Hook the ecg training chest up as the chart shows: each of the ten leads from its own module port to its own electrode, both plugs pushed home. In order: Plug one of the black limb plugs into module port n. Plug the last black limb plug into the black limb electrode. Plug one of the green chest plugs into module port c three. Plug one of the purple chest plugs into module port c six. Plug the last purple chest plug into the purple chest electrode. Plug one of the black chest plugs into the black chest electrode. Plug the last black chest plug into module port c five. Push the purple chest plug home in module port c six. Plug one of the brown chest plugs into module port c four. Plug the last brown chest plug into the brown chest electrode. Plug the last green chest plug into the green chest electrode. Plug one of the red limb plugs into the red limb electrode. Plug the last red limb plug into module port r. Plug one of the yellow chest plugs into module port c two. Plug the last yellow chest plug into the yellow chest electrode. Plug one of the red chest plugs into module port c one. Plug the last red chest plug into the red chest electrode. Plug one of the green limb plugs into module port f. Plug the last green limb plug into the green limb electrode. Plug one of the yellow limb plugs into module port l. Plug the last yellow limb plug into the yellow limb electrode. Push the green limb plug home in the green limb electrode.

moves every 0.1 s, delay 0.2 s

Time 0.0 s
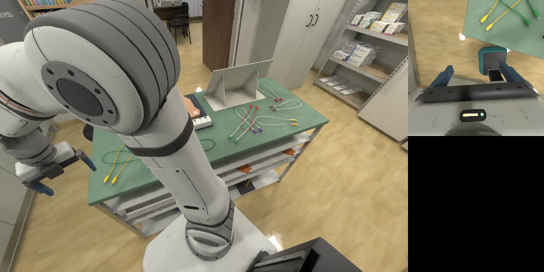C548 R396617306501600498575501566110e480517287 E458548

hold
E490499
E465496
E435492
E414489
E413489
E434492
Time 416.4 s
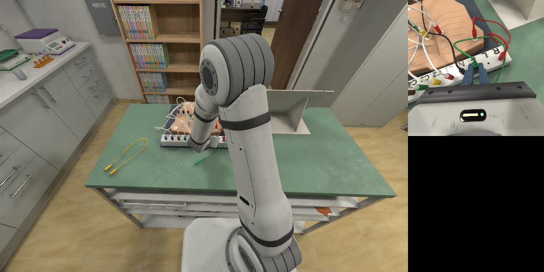C548 R507657388522572565594502466011e513531314 E500548

R500511501
R500512501
hold
hold
R500508502
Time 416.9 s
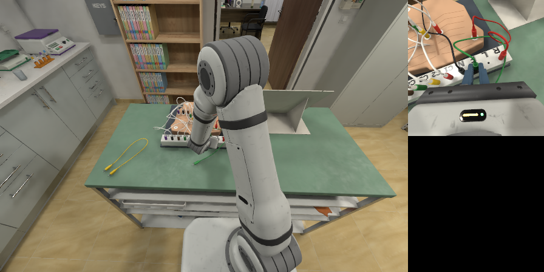C548 R507658389523571567594502466011e511532315 E500548

R500505502
R500501502
R499499502
R499498501
hold
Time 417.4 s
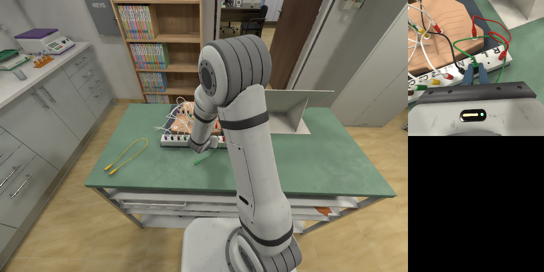C548 R507658388523572565594502466011e512531314 E500548

R499498501
hold
R499498501501499500514
R499498501501499500509
hold
hold
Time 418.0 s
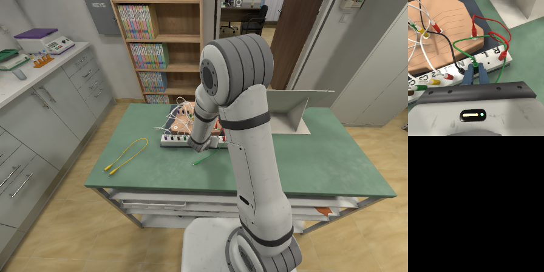C548 R507658388522573564594501466011e513531313 E500548

R500499499
R499496496
R498492492
R496489488
R495487487
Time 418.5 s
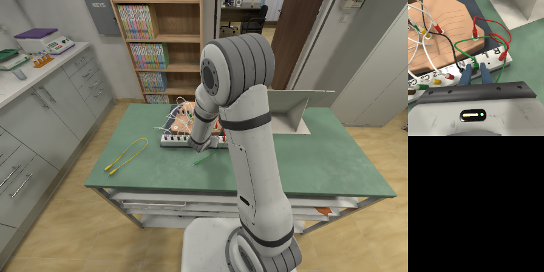C548 R507657387522573565594502466020e513530312 E500548

R496488489
R498491492
R500495496
R500498499
hold
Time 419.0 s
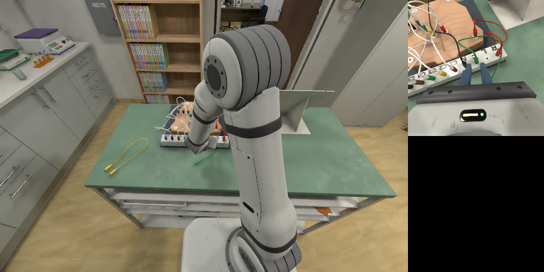C548 R505651382522573565594502466020e514526305 E500548

hold
R500490498500500500514
R499479496499501500500
R498475494497506499500
R496479492494512498500
